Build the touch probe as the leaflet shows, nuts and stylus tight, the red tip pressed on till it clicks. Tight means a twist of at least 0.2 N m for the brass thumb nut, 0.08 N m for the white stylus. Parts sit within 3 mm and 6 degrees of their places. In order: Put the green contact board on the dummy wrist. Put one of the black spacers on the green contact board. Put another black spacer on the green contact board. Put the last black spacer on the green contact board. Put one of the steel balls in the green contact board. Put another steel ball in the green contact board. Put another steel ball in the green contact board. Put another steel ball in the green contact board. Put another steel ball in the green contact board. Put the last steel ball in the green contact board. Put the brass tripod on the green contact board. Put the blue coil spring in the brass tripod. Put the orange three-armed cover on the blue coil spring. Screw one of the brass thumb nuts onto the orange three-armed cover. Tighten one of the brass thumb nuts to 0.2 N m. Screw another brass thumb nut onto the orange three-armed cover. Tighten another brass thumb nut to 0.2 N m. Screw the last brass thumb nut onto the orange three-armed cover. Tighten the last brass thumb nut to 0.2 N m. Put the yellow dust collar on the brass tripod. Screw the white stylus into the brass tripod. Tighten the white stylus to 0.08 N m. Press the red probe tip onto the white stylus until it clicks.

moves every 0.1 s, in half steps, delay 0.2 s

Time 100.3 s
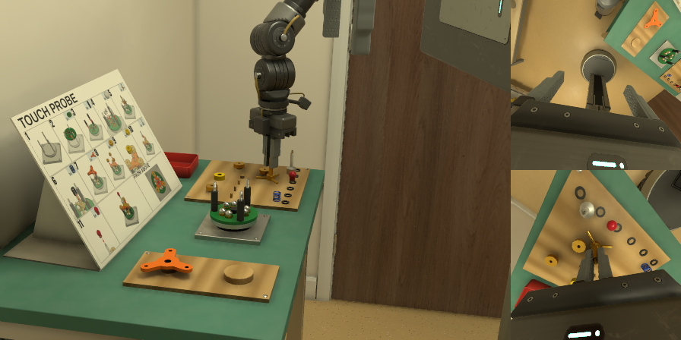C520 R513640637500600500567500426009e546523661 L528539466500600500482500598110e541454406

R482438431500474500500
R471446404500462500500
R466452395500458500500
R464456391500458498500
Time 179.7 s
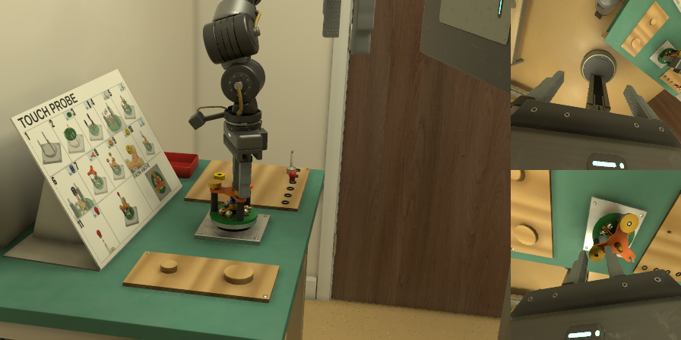C520 R497627562500600500454500589032e498525613 L528539466500600500482500598110e541454406

R500500500500370500500e491478489
R500498500500372500500
R500498500498370500500
R500498500498370500500
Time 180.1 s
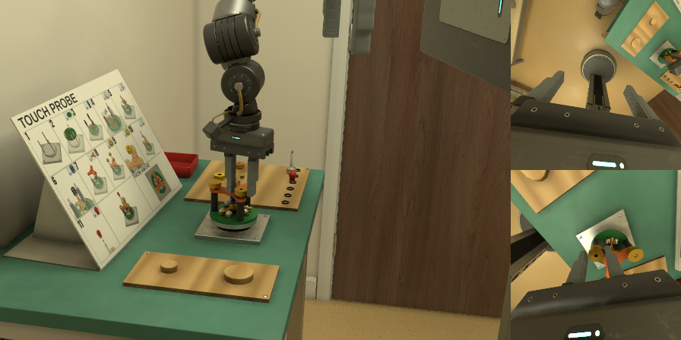C520 R496627562500600500403500523032e496522611 L528539466500600500482500598110e541454406

R502500502500370500500e498494498
R502500500500372500500
R500500500500396500500
R500500500500430500485
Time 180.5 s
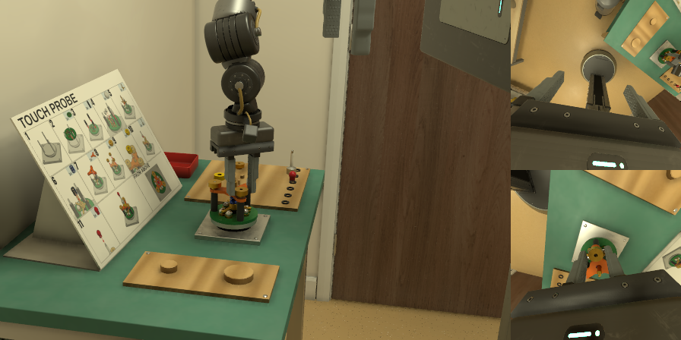C520 R497627562500600500419500442032e496520610 L528539466500600500482500598110e541454406

R500500500500464500500
hold
hold
R500500500500502500500
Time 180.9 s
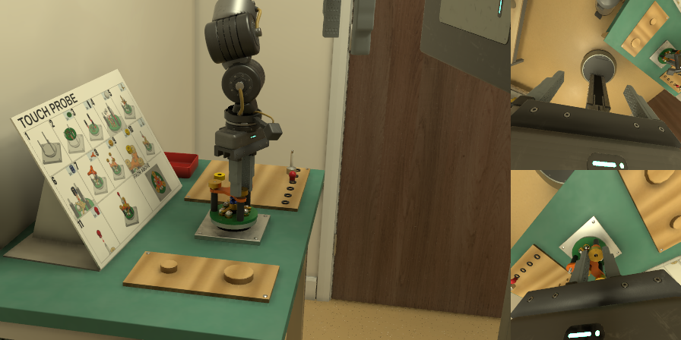C520 R497627562500600500442500419025e496519610 L528539466500600500482500598110e541454406

R500500500500522500500
R500500500500548500490
R500500500500584500500
R500500500500610500500
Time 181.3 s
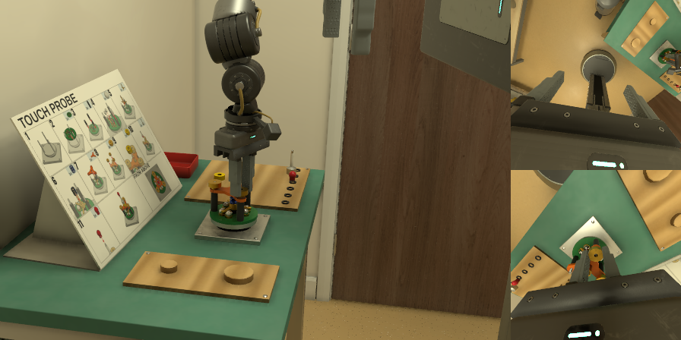C520 R497627562500600500431500427024e496520610 L528539466500600500482500598110e541454406

R500500500500626500500
R500500500500628500500
R500500500500630500500
R500500500500630500500e507516509
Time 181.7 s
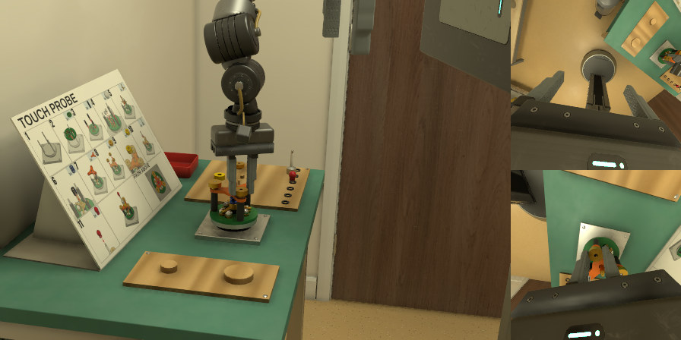C520 R496627562500600500400500496024e497524612 L528539466500600500482500598110e541454406

R500500500500632500500
R500500500500632500500
R500500500500632498500e507514507
R500500500500630500500
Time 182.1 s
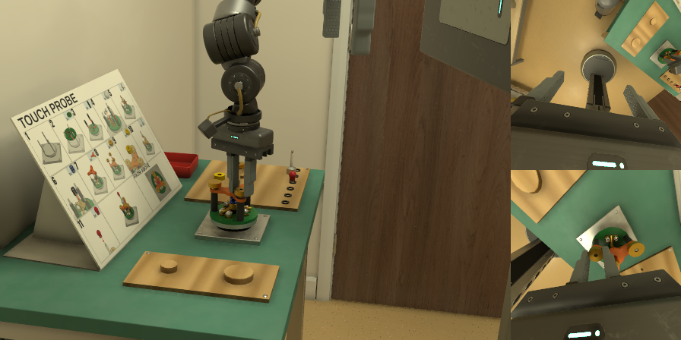C520 R496627562500600500432500573024e499527614 L528539466500600500482500598110e541454406

R500500500500630500500
R500500500500630500500e507514507
R500500500500630500500
R500500500500630500500
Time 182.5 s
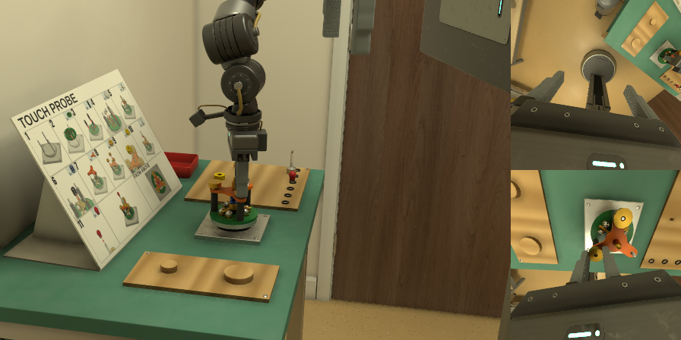C520 R496628562500600500511500599024e500530616 L528539466500600500482500598110e541454406

R500500498500632500500e504512504
R500500498500632500500
R500500498500630500500
R500500498500630500500e504512502
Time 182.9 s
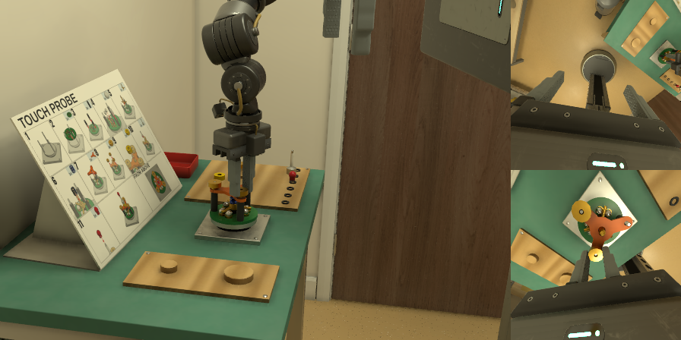C520 R496628562500600500583500556024e501532616 L528539466500600500482500598110e541454406

R500500500500630500500
R500500500500630500500
R500500500500630500500e498496498
R500500500500630500500
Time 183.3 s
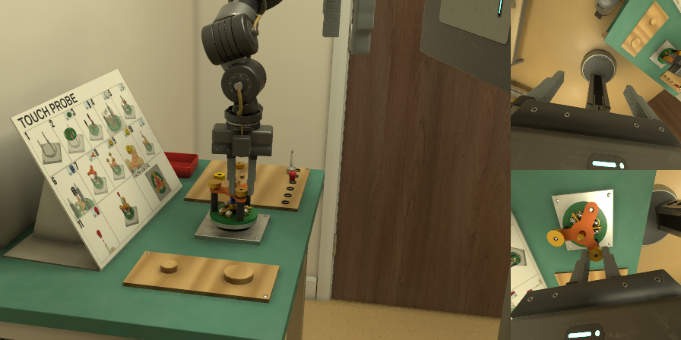C520 R497628562500600500597500474024e502535617 L528539466500600500482500598110e541454406

R500500500500632500500e498496496
R500500500500630500500
R500500500500604500500
R500500500500570500500
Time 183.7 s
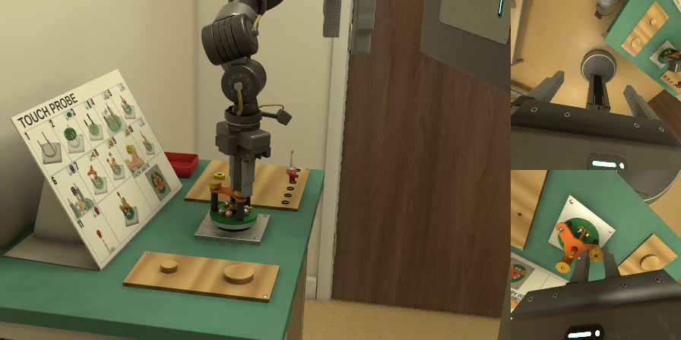C520 R497628562500600500544500410024e502534617 L528538466500600500482500598110e541454406

R500500500500536500500
hold
hold
hold
